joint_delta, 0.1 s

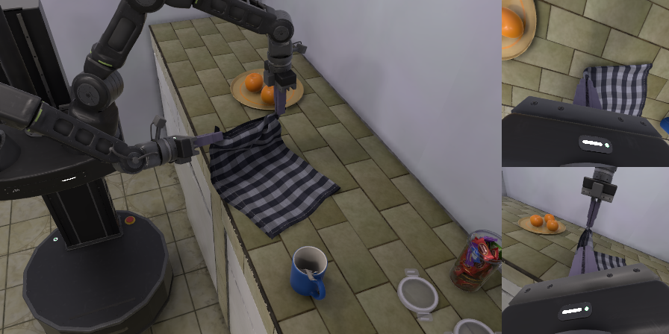R joints -45 67 14 89 -80 -39 3, 252 479 156, -30 93 -20, 80 36 48, 3. L joints 59 8 -15 86 -4 63 21, 192 697 158, 2 7 -100, 100 7 3, 3. Torso joints 569. Camera 1091 252 879, -67 26 -70, 35 94 2

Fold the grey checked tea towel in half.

R501494500482496530611497 L489520514463493521446502
